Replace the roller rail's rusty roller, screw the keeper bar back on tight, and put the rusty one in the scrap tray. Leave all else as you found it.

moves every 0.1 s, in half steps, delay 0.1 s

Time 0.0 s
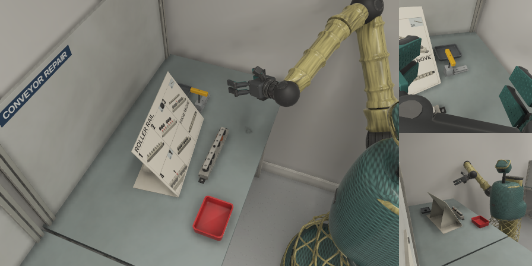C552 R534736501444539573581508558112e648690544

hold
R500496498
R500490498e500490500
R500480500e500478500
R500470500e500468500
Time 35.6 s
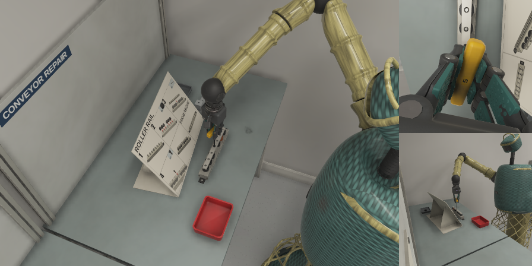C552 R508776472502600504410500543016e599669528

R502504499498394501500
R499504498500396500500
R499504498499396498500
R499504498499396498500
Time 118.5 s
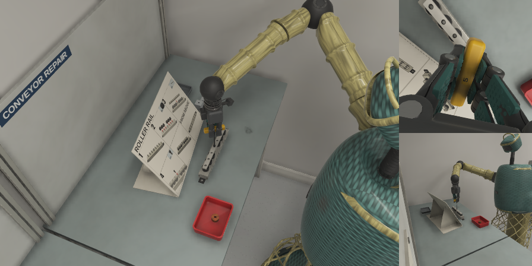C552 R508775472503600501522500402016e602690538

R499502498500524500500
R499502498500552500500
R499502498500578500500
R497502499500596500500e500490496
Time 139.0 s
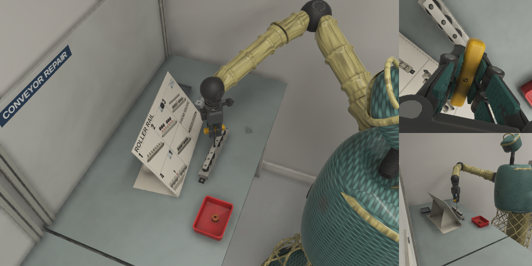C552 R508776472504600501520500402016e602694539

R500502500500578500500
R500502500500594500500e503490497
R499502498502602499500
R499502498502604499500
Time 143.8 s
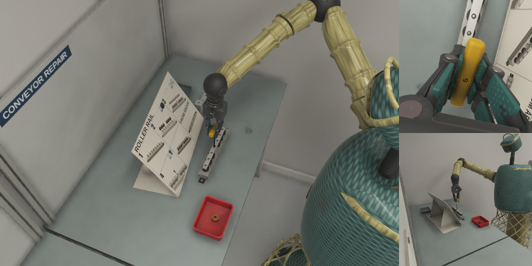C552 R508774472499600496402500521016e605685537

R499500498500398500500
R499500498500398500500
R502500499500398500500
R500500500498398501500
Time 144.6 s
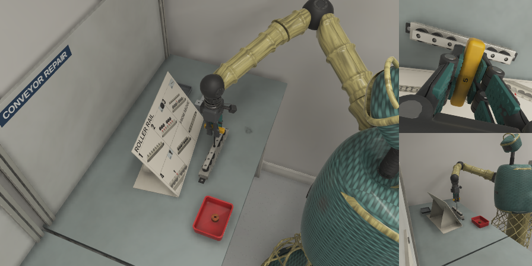C552 R508774472504600499479500402016e603693539

R502502499500426500500e498518505
R500502500500460500500
R500502500500488500500
R501504497
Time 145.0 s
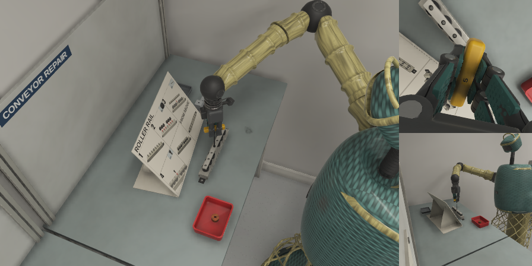C552 R508775472503600501522500402016e602695540

R499504498
R500508500
R500510500
hold
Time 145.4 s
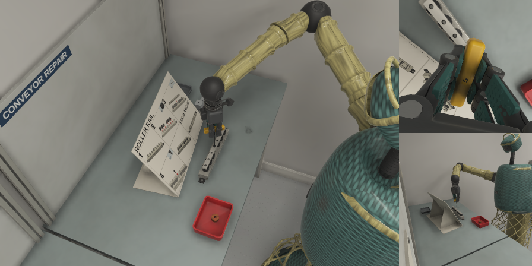C552 R508776472504600501522500403016e602696540

hold
R500502500500524500500
R500502500500552500500
R500502500500578500500
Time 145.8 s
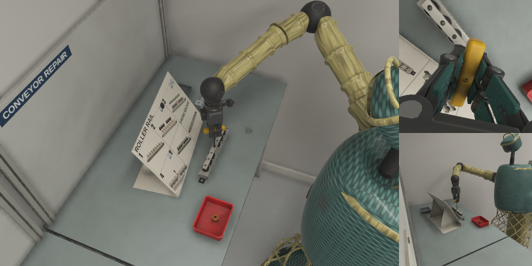C552 R508776472504600500510500400016e602695540

R499502498500596500500
R499502498502604499500
R499502498501606497500e503488497
R500502500500604500500
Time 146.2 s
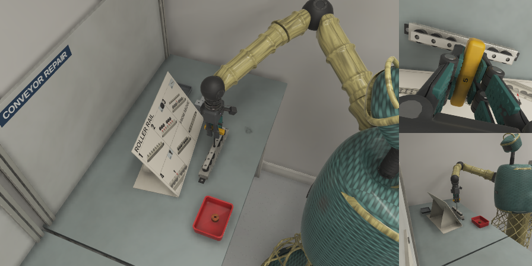C552 R508776472503600498441500419016e603691539

R500502500500600500500
R500502500500598500500
R500502500500598500500
R500502500500600500500
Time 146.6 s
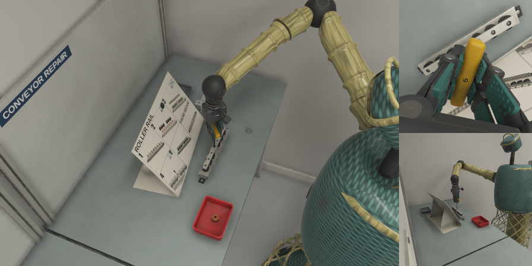C552 R508776472500600496401500483016e605687538

R498502501499600498500e499480492
R497502499501598497500
R499502498502598499500
R499502498502600499500
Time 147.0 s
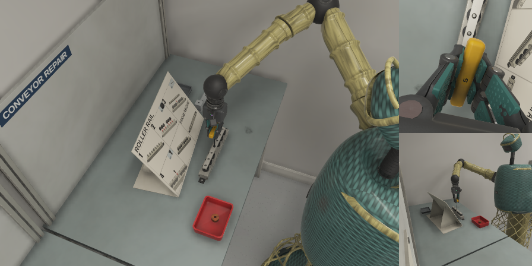C552 R508776472498600497417500556016e605681536

R500502500500600500500e498476488
R500502500500598500500
R500502500500598500500
R499502498502598499500
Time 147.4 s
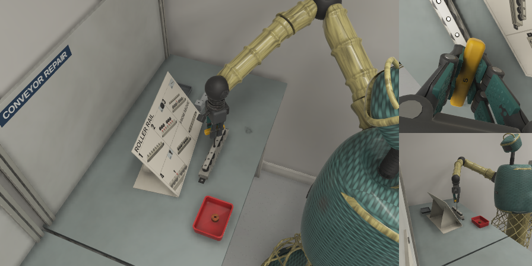C552 R508776472496600499479500598016e604675533

R499502498502598499500
R500502500500600500500e490470480
R500502500500600500500
R500502500500600500500
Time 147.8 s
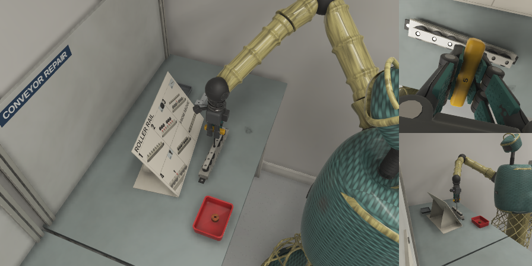C552 R508776472496600502552500585016e602667528

R497502499502602499500
R497502499501602497500
R499502498502602499500e482466470
R500502500502600499500
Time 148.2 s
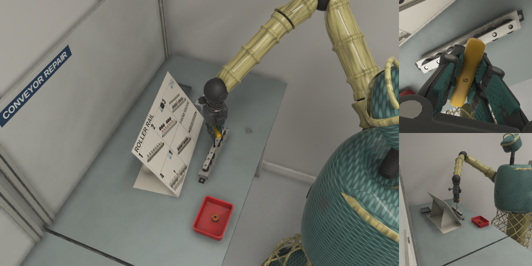C552 R508777472500600503597500524016e598659521

R500502500500588500500
R500500500500566500500
R500492500
R499486498502494499500
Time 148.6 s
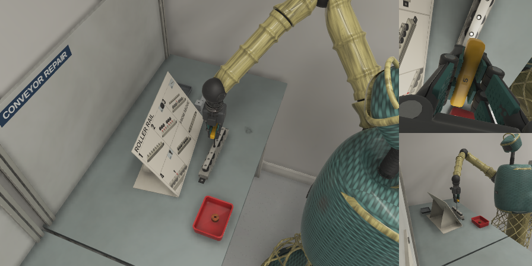C552 R508777472501600503595500469016e597654517

R500486500502464499500
R500494500500442500500
R500500500498420501500
R498500501498404501500
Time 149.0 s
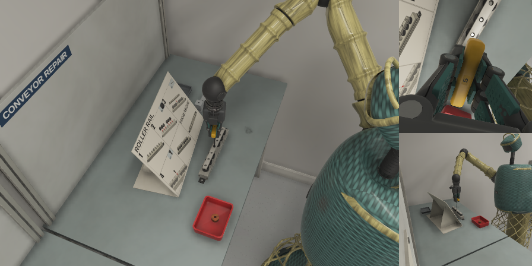C552 R508774472500600504600500499016e599658520

R500500500500398500500
R499500498500398500500
R499500498500398500500
R500500500498398501500
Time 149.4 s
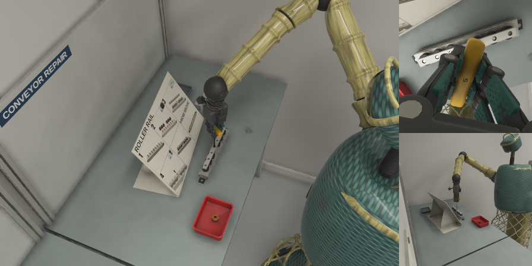C552 R508774472498600503572499570016e602666527

R502500499498398501500e516544530
R502500499500400500500
R499500498500402500500
R497500499498402501500
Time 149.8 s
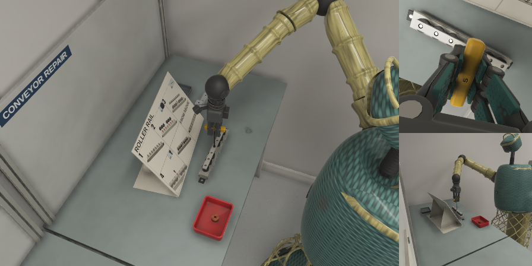C552 R508774472497600501502500600016e604674532

R499500498498402501500
R500500500500402500500
R500500500500404500500
R499500498498404501500e503534514
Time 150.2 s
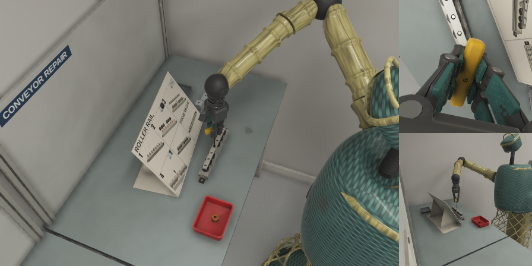C552 R508775472498600498433500574016e605681536

R499500498498402501500
R500500500501402502500
R500500500501402502500
R499500498500400500500
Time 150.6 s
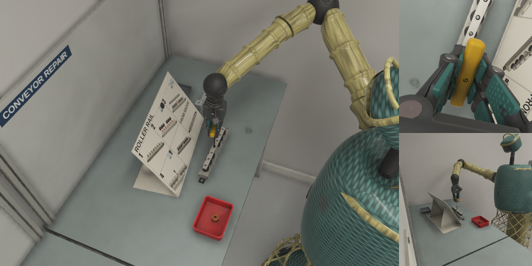C552 R508775472499600496400500509016e605687538

R499500498500398500500
R499500498500398500500e492526507
R500500500500398500500
R502500499500398500500
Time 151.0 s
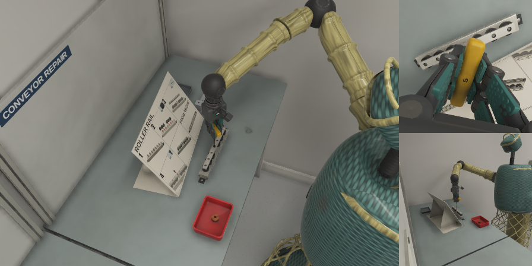C552 R508774472502600497423500436016e604692539

R499500498500398500500
R499500498500398500500
R499500498500406500500
R500498500500416500500e498518505
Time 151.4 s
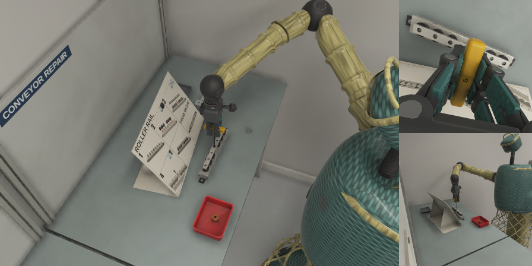C552 R508775472504600500490500401016e602695540

R500500500500446500500
R502504499500480500500
R499504498
R499504498
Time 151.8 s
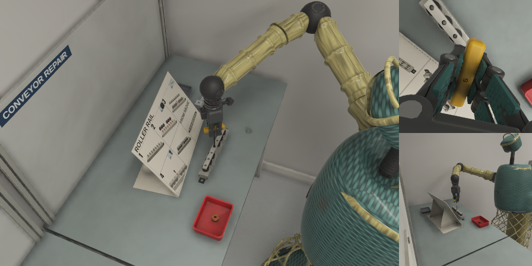C552 R508775472504600501522500403016e602697540

R499506498500500500500
R500508500
R500506500
hold
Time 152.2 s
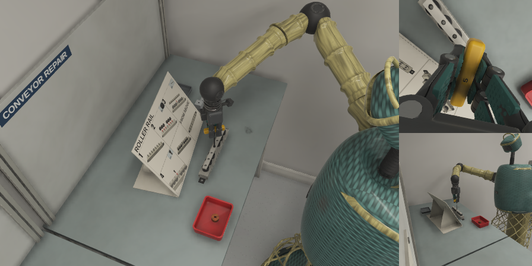C552 R508776472504600501522500403016e602698540

hold
R500502500500524500500
R500502500500554500500
R499502498500578500500
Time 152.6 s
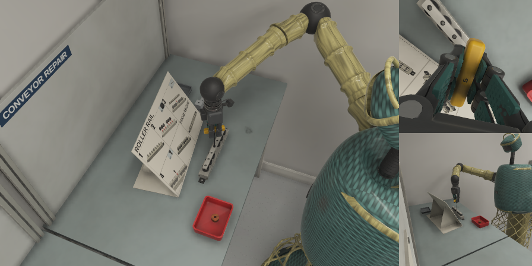C552 R508776472504600501515500401016e602697540

R499502498502596499500
R499502498502604499500
R500502500500604500500e508490499
R500502500500602500500
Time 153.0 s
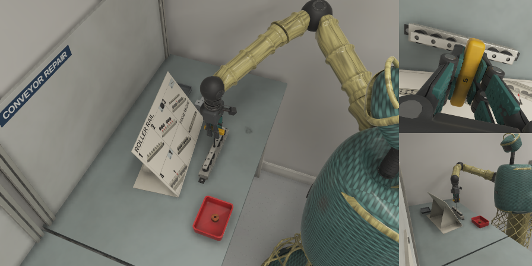C552 R508777472503600498441500419016e603693539

R500502500500600500500
R500502500500598500500
R499502498502598499500
R499502498502600499500e502482495
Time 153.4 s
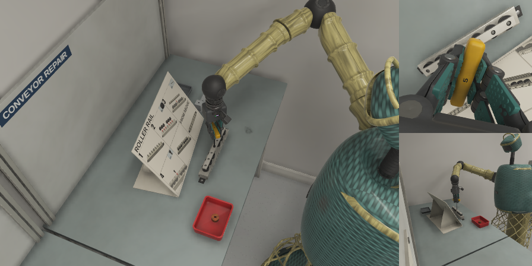C552 R508777472500600496401500483016e604688538

R498502501500600500500
R498502501500598500500
R500502500500598500500
R500502500500600500500
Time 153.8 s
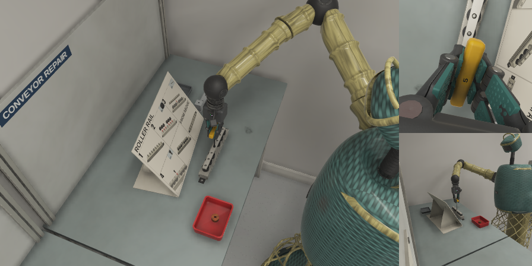C552 R508777472498600497417500556016e605684537

R500502500500600500500
R500502500500600500500e495476487
R498502501499602498500
R498502501500590500500
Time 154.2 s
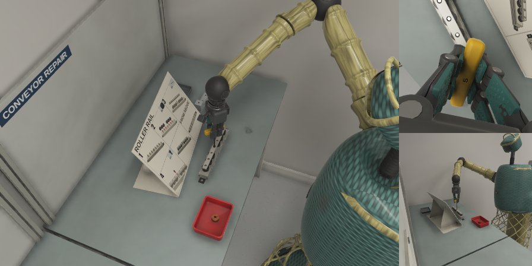C552 R508777472496600499477500597016e604677534

R500502500500564500500
R500502500500546500500
R500502500500540500500
R500502500500538500500
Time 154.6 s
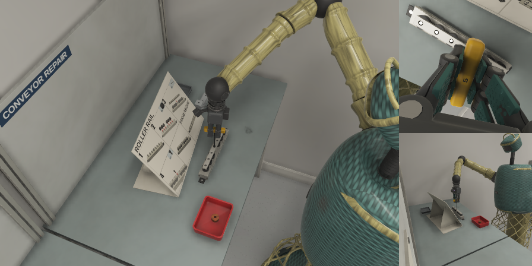C552 R508777472496600501520500598016e603674532

R500502500500538500500
R500502500500540500500
R500502500500540500500
R500500500500494500500
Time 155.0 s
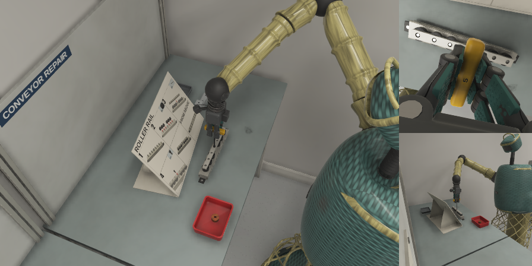C552 R508777472496600502543500590016e603671530

hold
hold
hold
hold
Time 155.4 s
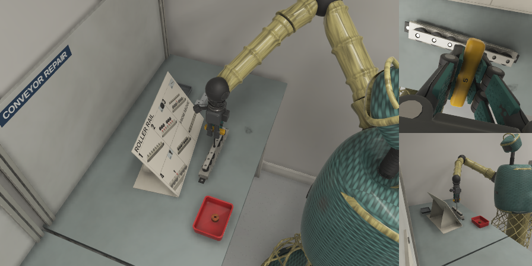C552 R508777472496600501538500592016e603672531

R499500498500492500500
R500498500500486500500
R500484500500488500500
R499470503
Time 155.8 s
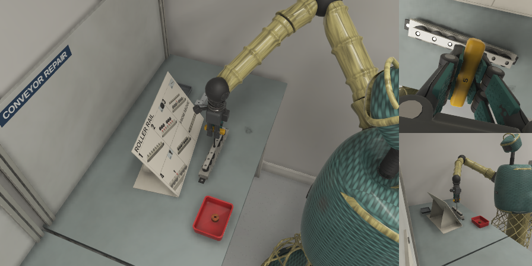C552 R508776472496600501532500595016e604672531

R496468517
R493476537500502500500
R488486569500504500500
R484492596
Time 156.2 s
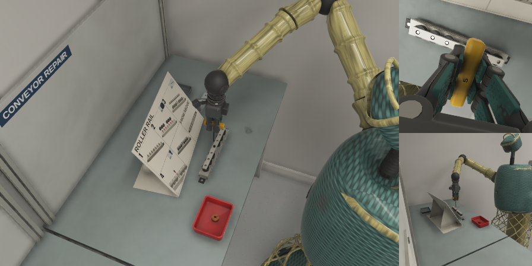C552 R507770478496600501532500595016e609672532

R483496607502502499500
R482500608502504499500
R480504609502504499500
R480508610502504499500
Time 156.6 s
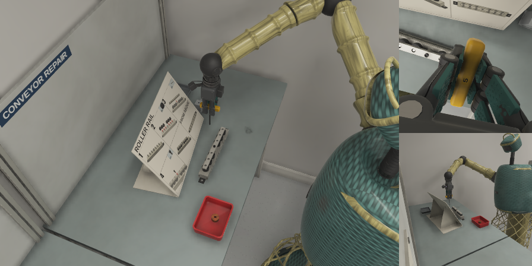C552 R503770502497600501534500594016e614677536

R482512610e510530515
R481516608503504501500e506534515
R482520599
R484520586503502501500
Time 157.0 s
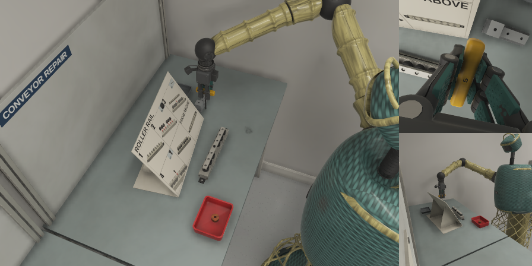C552 R498772526497600501537500593016e615684539

R488514563503502501500
R492508540
R496502517
R497498503500502500500
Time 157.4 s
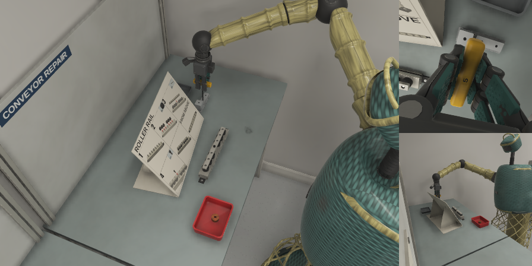C552 R496776539497600502538499593016e614686540

R499498498
R499500498500500500500
hold
R499498498
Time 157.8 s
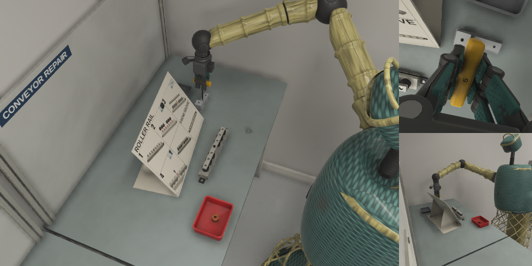C552 R496776539497600502538500592016e614686540

hold
hold
R499498496
hold
hold
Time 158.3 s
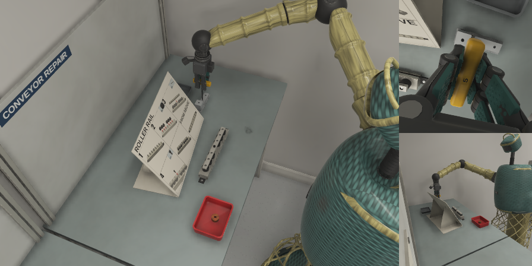C552 R496775538497600502538500592016e613686540

hold
R499500498
R495502498
R492504497
R490506497
R490506497
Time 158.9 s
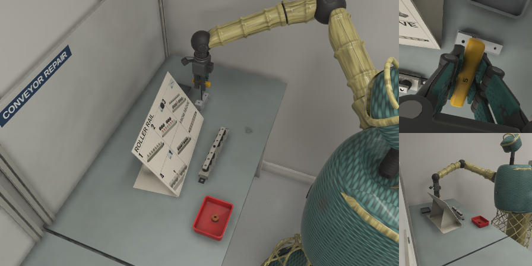C552 R495776538497600502538500592016e612687540

R492506497
R493506498
R493508498
R493508498
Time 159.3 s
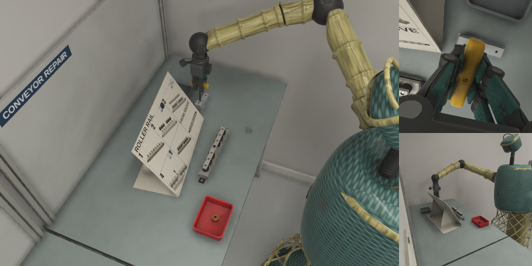C552 R493778538497600502538500592016e610687539

R495508498
R497506497
R497506499
R500506500
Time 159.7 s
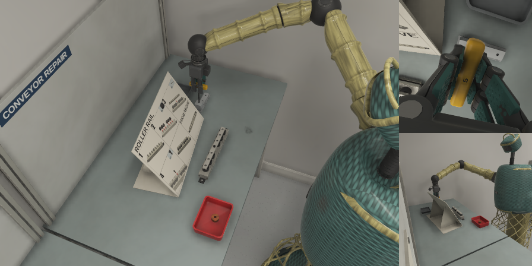C552 R492780538497600502538500592016e608688539

R499506498
R499508498
R499510498
R499510498
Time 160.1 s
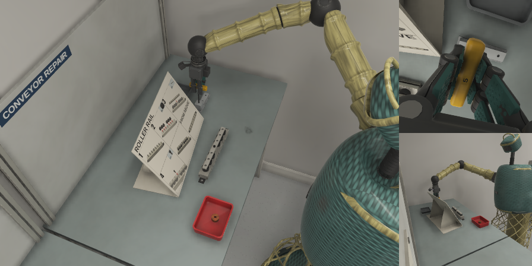C552 R492782538497600502538500592016e608689540

R502510499
R502510499
R499510498
R499510498
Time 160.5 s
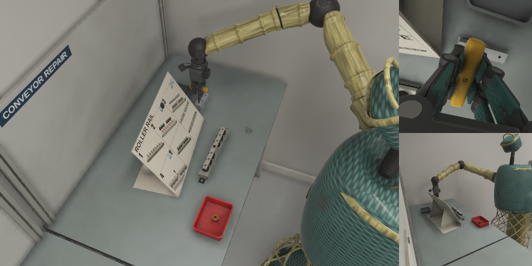C552 R492784538497600502538500592016e608690540

R500510500
R500510500
R500508500
R499508498
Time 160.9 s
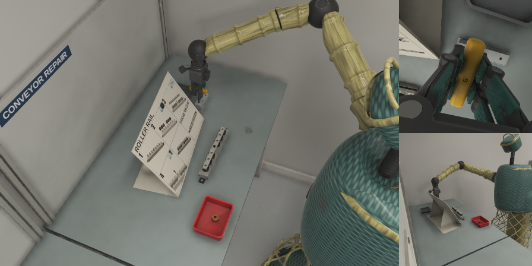C552 R492786538497600502538500592016e607691540

R499510498
R501510497
R502510499
R500508500
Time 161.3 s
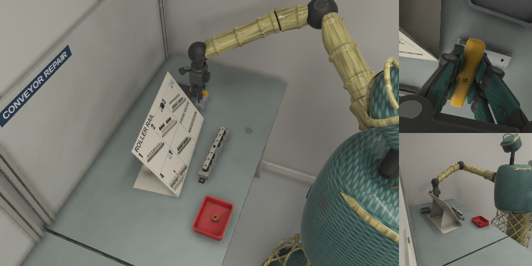C552 R492789538497600502538499592016e607692540

hold
R499500498500500500500
hold
hold
hold
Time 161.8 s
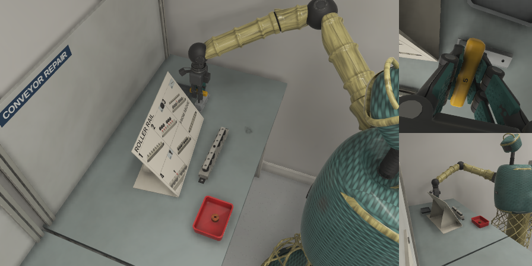C552 R492790538497600501538500592016e607692540

hold
R500502500
hold
hold
R500504500500500500530
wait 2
R499498498
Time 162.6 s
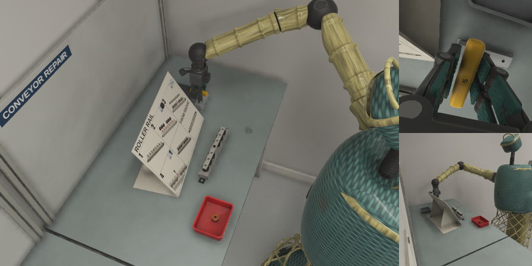C552 R492790538497600501538500592035e607693540

hold
hold
R500490500
R500470500
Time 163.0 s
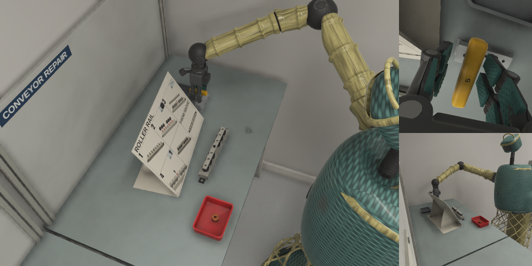C552 R492790538497600501538500592046e607692540

R501452497
R501442497
R511442489503500503519
R526442477508500510500
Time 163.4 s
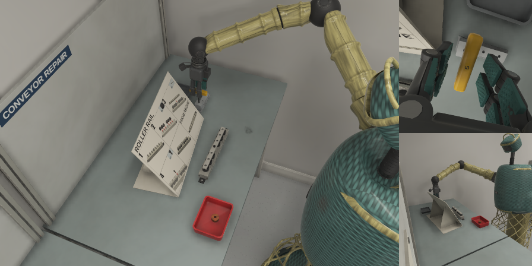C552 R492779538496600502538500592046e611687539

R544442464512500515522
R560444451516500520500
R563452448517500521500
R559458452516500520500e586482501
